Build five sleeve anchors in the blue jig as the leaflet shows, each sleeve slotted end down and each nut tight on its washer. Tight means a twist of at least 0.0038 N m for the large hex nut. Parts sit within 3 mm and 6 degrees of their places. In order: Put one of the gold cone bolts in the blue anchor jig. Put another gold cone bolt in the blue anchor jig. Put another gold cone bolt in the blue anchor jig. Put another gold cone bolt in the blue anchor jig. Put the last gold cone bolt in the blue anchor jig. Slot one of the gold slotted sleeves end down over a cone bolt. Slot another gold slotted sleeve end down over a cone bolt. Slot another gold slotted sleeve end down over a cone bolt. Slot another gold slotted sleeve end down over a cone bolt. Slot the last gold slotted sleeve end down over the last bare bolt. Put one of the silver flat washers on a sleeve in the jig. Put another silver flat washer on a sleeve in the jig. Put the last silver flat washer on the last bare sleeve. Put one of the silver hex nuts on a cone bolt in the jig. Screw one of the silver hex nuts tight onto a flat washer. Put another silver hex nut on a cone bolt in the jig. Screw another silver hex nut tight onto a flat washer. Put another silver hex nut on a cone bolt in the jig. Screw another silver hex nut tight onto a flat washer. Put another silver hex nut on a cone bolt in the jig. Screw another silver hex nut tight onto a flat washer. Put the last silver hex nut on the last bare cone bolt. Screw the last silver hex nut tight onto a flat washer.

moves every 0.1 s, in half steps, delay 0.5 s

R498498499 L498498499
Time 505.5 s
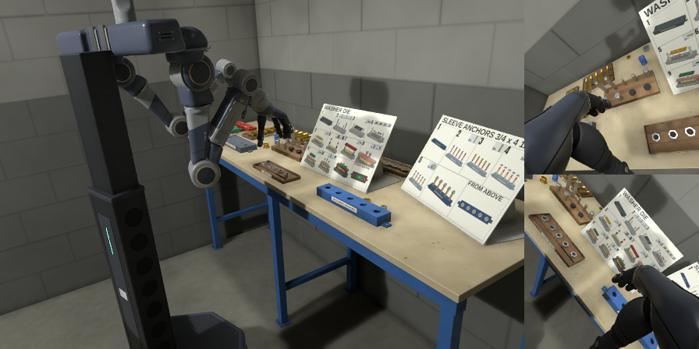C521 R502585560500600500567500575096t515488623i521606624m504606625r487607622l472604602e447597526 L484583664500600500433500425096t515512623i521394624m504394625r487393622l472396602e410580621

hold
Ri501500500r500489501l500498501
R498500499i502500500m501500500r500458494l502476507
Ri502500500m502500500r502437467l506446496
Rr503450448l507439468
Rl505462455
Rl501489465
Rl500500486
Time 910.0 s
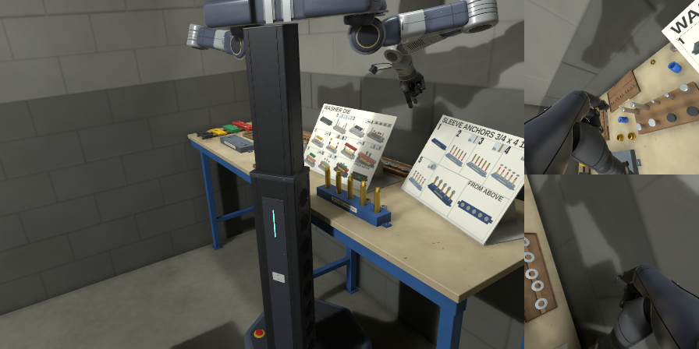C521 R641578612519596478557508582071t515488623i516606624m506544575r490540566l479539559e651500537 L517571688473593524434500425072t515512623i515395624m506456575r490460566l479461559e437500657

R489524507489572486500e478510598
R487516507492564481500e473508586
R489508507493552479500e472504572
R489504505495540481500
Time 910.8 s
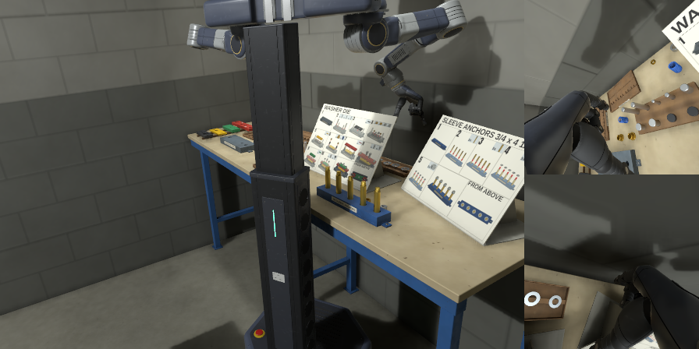C521 R638594615486593466598510485071t515488623i516606624m506544575r490540566l479539559e646503577 L517571688473593524434500425072t515512623i515395624m506456575r490460566l479461559e437500657

R501498498500500500500
hold
hold
hold
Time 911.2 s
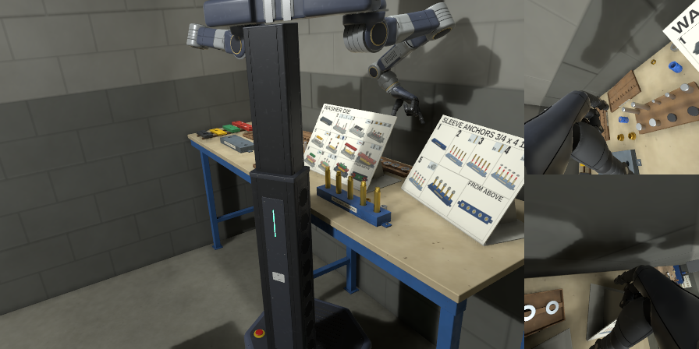C521 R637594616488593466594500467071t515488623i516606624m506544575r490540566l479539559e644504582 L517571688473593524434500425072t515512623i515395624m506456575r490460566l479461559e437499657

R499500496
hold
hold
hold
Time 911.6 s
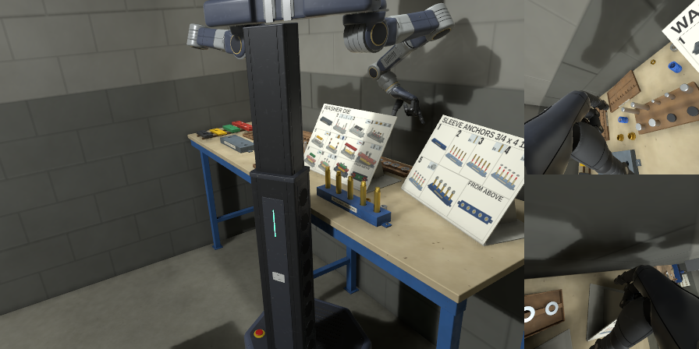C521 R637595616488593466594500467071t515488623i516606624m506544575r490540566l479539559e644504582 L517571688473593524434500425072t515512623i515395624m506456575r490460566l479461559e437499657

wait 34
R500506498t500502501i499498501
R500516498t500508502i499496501
R501530498i499496501
R501542498t500509501i500491501
R504554499t500504500i500492501e491534514
R503562497t500504501i500493502m500500498r500500499l500501499
R501562498t500501500i500498500m500500499r501500500l500501500
R501560498t500509499i500491499m500500501
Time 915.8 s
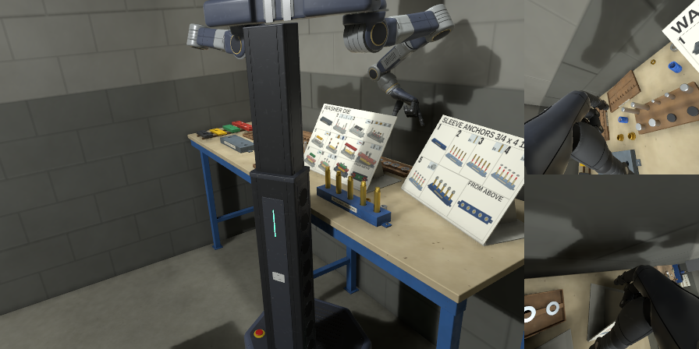C521 R637596616488593466594500467068t515490624i515603624m506544575r490540566l479539559e644506582 L517571688473593524434500425072t515512623i515395624m506456575r490460566l479461559e437499657

R501556496t500508499i500494499m500500501r500500501l500500501
R501550496t500509499i500492499e493548497
R501544496t500501500i500499500
R499542496t500505500i500494500m500500498r500500498l500500499
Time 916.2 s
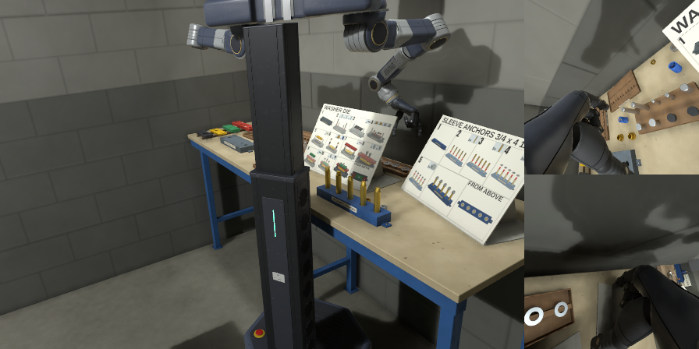C521 R638608616488593466594500467055t515499625i515594626m506544574r490540566l479539559e642513585 L517571688473593524434500425072t515512623i515395624m506456575r490460566l479461559e437499657

R498540499t500503500i500497500m500500499r500500499l501500500
R497542497t500504500i500496500m500500501
R499536496t500504500i500496500m500500501r500500501l500500501
R500530498t500504500
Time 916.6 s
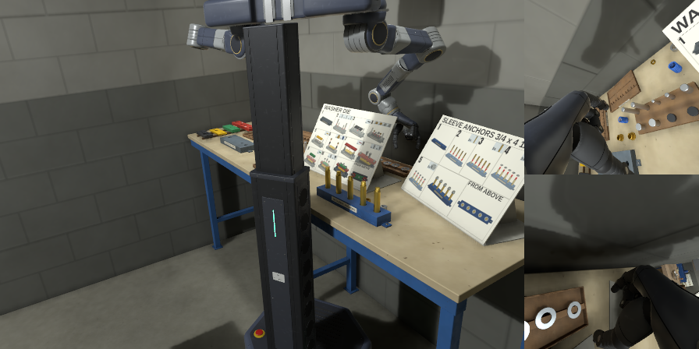C521 R638621615488593466594500467042t515508624i515586626m506544574r490540566l479539560e640524586 L517571688473593524434500425072t515512623i515395624m506456575r490460566l479461559e437500657

R500522498t500502500i500497500
R500514498t501507499i501492499m500500498r500501498l500500498
R500506498t500501500i500498500m500499500r500501500l500500499
Ri500502500m500500501
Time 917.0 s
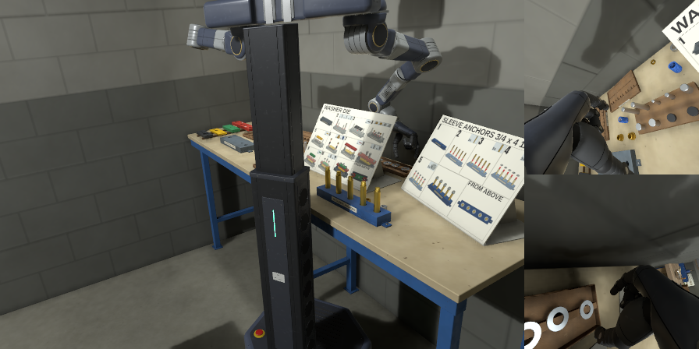C521 R638630615488593466594500467036t515511624i515581625m506544574r490540565l479539559e637531586 L517571688473593524434500425072t515512623i515395624m506456575r490460566l479461559e437500657

Rm500500501r500500501l500500501
hold
hold
hold
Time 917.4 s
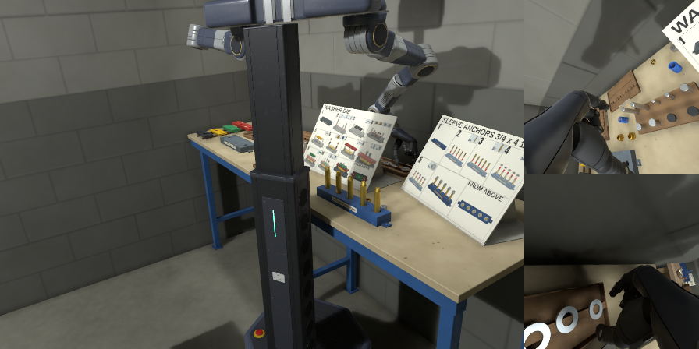C521 R638636615488593466594500467029t515516624i515576625m506544574r490540566l479539560e635535587 L517571688473593524434500425072t515512623i515395624m506456575r490460566l479461559e437500657

hold
R501500498
hold
R501500496
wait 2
R500498498
hold
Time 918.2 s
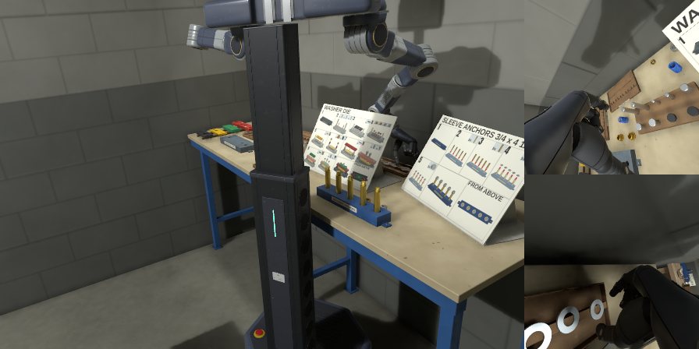C521 R638636615488593466594500467029t515516624i515578625m506543574r490541566l478539560e635535587 L517571688473593524434500425072t515512623i515395624m506456575r490460566l479461559e437500657

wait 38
R500500498
R500504498
R500506498
R498508500
R498510500
R498512499
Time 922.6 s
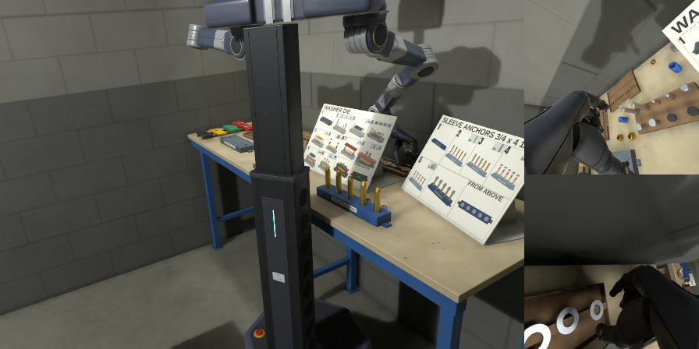C521 R638636615488593466594500467029t515516624i515578625m506543574r490541566l478539560e636535587 L517571688473593524434500425072t515512623i515395624m506456575r490460566l479461559e437500657

R500512498e493516497
R500510498
R499508496e496518491
R500508498
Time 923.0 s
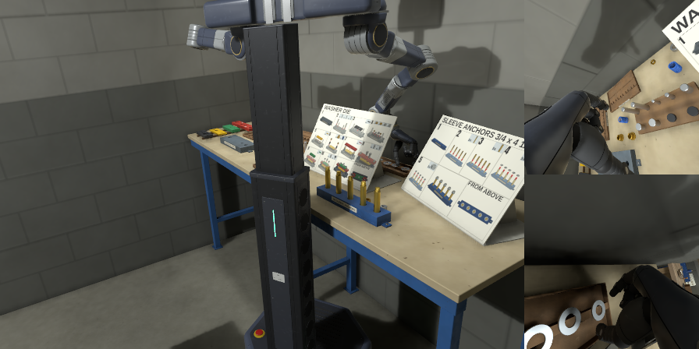C521 R638637615488593466594500467029t515516624i515578625m506543574r490541566l478539560e635536587 L517571688473593524434500425072t515512623i515395624m506456575r490460566l479461559e437500657

hold
R500504498
hold
hold
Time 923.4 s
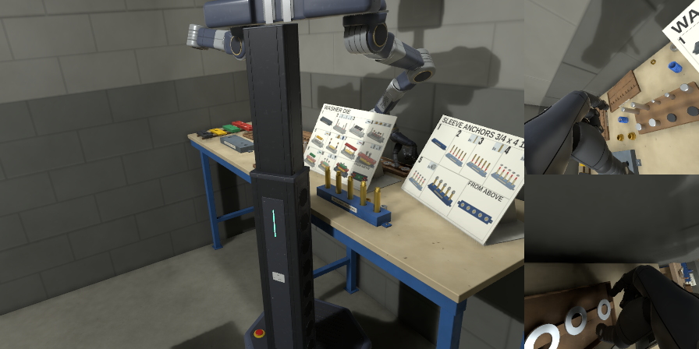C521 R638640615488593466594500467029t515516624i515578625m506543574r490541566l478539560e634539587 L517571688473593524434500425072t515512623i515395624m506456575r490460566l479461559e437500657

hold
hold
hold
hold
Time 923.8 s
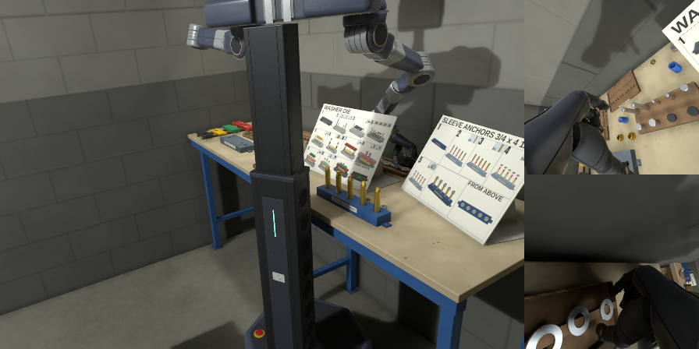C521 R638642615488593466594500467029t515516624i515578625m506543574r490541566l478539560e633541586 L517571688473593524434500425072t515512623i515395624m506456575r490460566l479461559e437500657

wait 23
Rt500506500i500495500
hold
Ri500495500
Rt500504500i500495500
Rt500504500i500495500
Ri500495500
Rt500504500i500495500
Rt500500499i500499500
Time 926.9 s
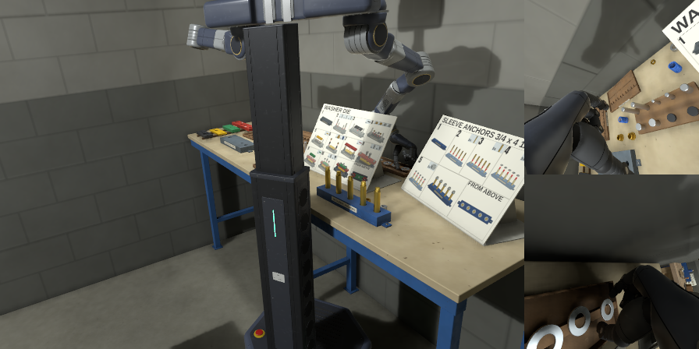C521 R638642615488593466594500467024t515520624i515574625m506543574r490541566l478539560e633541586 L517571688473593524434500425072t515512623i515395624m506456575r490460566l479461559e437500657

Rt500504499i500495499m500500499r500500499l501500499
Rt501507498i501493498m500500497r500500497l501500497
hold
Rm500500497r500500497l500500497
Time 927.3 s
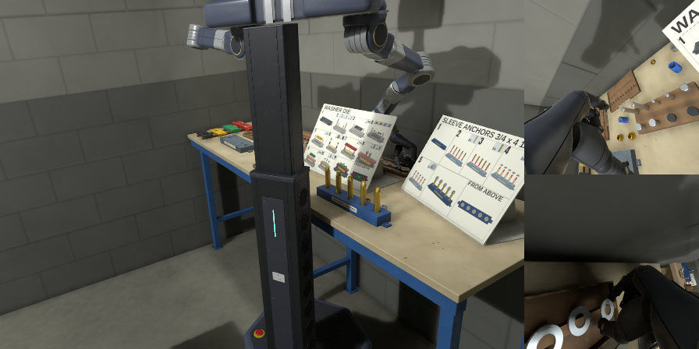C521 R638642615488593466594500467017t515524624i515569626m506543574r490541566l478539560e633541586 L517571688473593524434500425072t515512623i515395624m506456575r490460566l479461559e437500657

Rt500507499m500500497r500500497l500500498
Ri500494499m500500497l500500498
Rm500500497r500500497l500501498
hold
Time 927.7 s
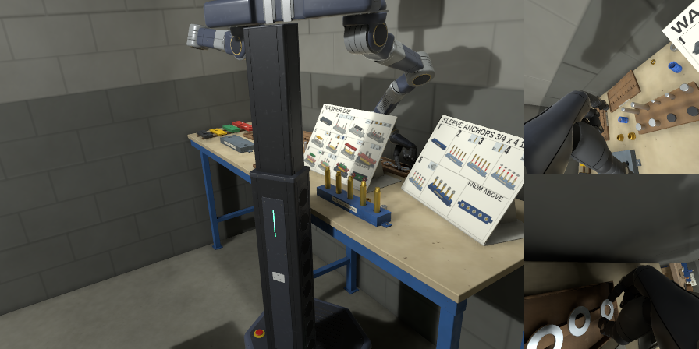C521 R638642615488593466594500467015t515525624i515567625m506543572r490541564l479539558e633541586 L517571688473593524434500425072t515512623i515395624m506456575r490460566l479461559e437500657

Rt501506499m500500497r500501498l500501498
hold
hold
Rm500501499r499501499
hold
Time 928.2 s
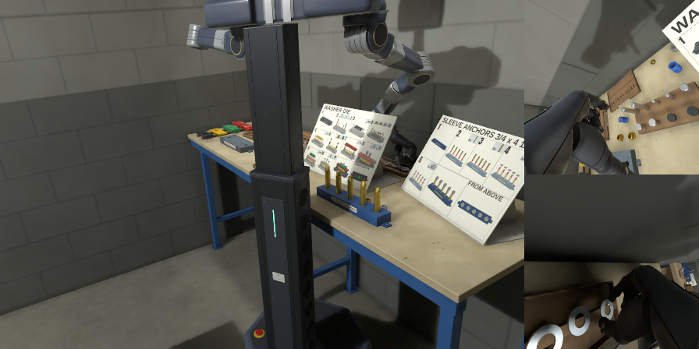C521 R638642616488593466594500467015t515525624i515568625m506543568r490540560l479540554e633541586 L517571688473593524434500425072t515512623i515395624m506456575r490460566l479461559e437500657

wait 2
R500498498
R500496498
R500494498t501507499i501493498
R500492498t501505500i501494499
R500490498m500500501
R500484498t500501500i500499500m500500502r500500501l500500501
R499480496t500501500i500499500
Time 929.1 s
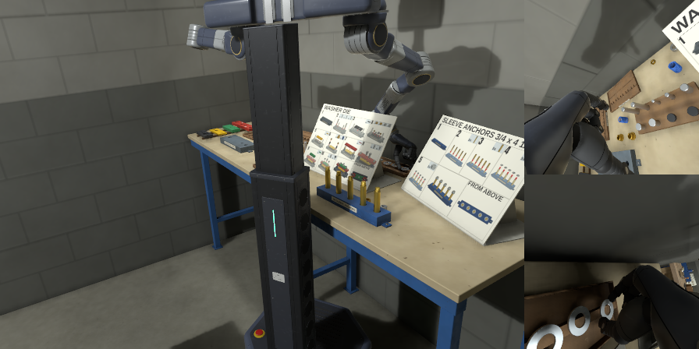C521 R638642616488593466594500467015t515525624i515568625m506544565r490542558l478541553e633541586 L517571688473593524434500425072t515512623i515395624m506456575r490460566l479461559e437500657

R499480496i500498500m500500502r500500502l501500502
R501482498t500503501i500499501m500499508r500498507l501498506
R500484498i500499501
R500488498t499504501i500498501l500499504
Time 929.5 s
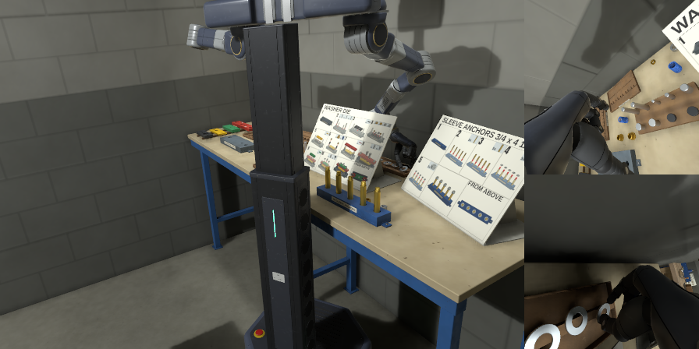C521 R638640616488593466594500467008t516530624i516562624m506544565r490542558l478541553e634540585 L517571688473593524434500425072t515512623i515395624m506456575r490460566l479461559e437500657

R500492498t499505500i500496500
Rt499506500i500495500
Rt500506500i500494500
Rt500506500i500495500
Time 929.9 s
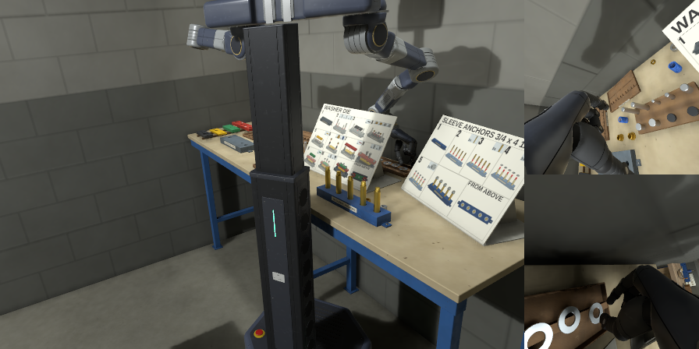C521 R638636615488593466594500467006t516531624i516561625m507544568r490541561l479540555e636538584 L517571688473593524434500425072t515512623i515395624m506456575r490460566l479461559e437500657

Ri501494499
Rt501506498i501495498
Rt501509497i501492497m500500497r500500497l501500497
hold
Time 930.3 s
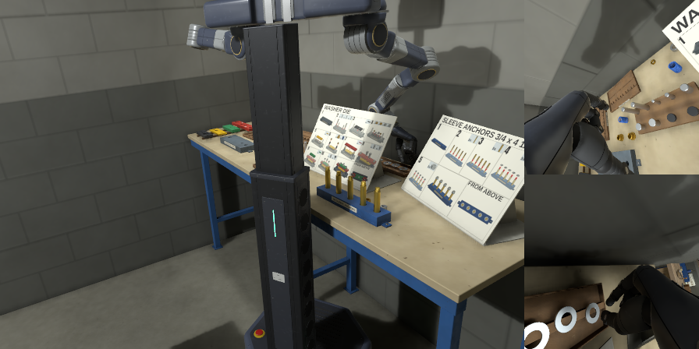C521 R638634615488593466594500467000t515537625i516558626m507543574r490540566l479539559e636537584 L517571688473593524434500425072t515512623i515395624m506456575r490460566l479461559e437500657

Rm500500497
Rm500500497r500500497l500500498
Rm500500497l500500498
Rm500500497r500500497l500501498
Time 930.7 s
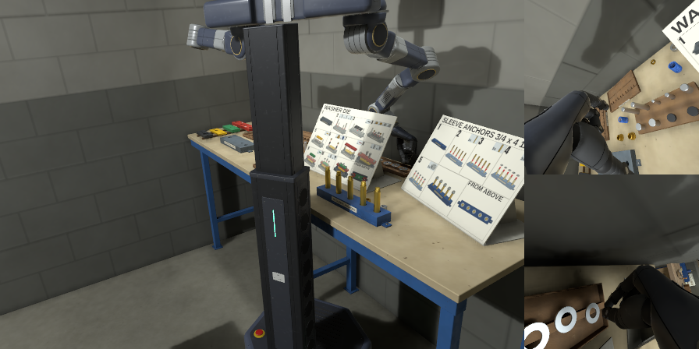C521 R638634616488593466594500467000t515542625i516553625m507543574r490540566l479539559e636537584 L517571688473593524434500425072t515512623i515395624m506456575r490460566l479461559e437500657

Rm500500497r500501497l501501498
Rm500500497
Rm500501498l500501498
Rm500501498r500501499
hold
Rr500501499
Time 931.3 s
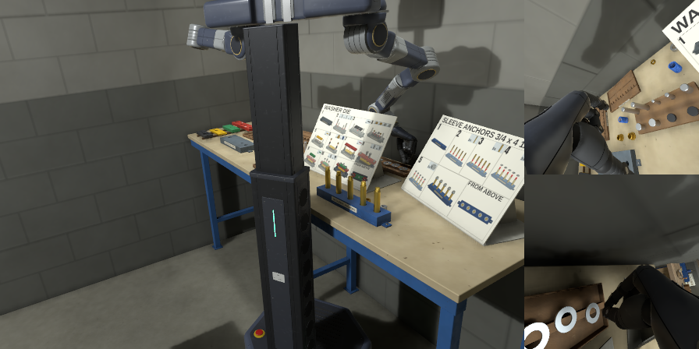C521 R638634615488593466594500467000t515543625i516553625m507543567r490540559l479540554e636537584 L517571688473593524434500425072t515512623i515395624m506456575r490460566l479461559e437500657

Rr500501499
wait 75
Rt501505498i501494498m500500502r500500501l500500501
R500498498500498500500t500498499i500501499m500498504r500500502
Rt500495500i500503500m500499507r500499506l501498505
R500500498498496500500t500487500i499512500m500500504r500499504l500499504
Rt500494500i499505500m500500502
R500500498498496500500t500489500i499510500m500500502r500500502l500500502
R500498498496496501500t500496500i499503500
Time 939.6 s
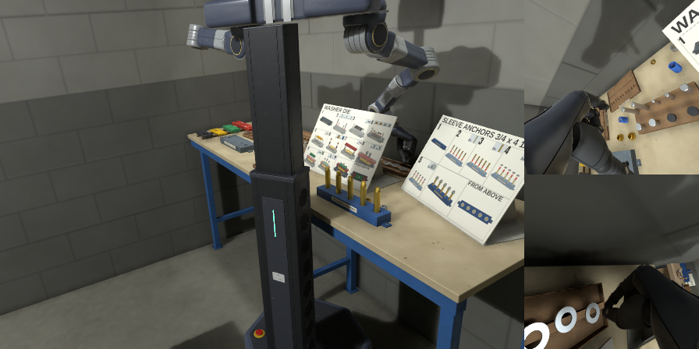C521 R638634615488593466594500467000t515543625i516553625m507544565r490542557l478541552e636537584 L517571688473593524434500425072t515512623i515395624m506456575r490460566l479461559e437500657

Rt500489500i499511500m500500502r500500502l500500502
R498502499498496500500t500497500i500503500m499500502r500500502
R498504499t500490500i500510500l500500501
R497504497498496500500t500497500i500503500r500499501
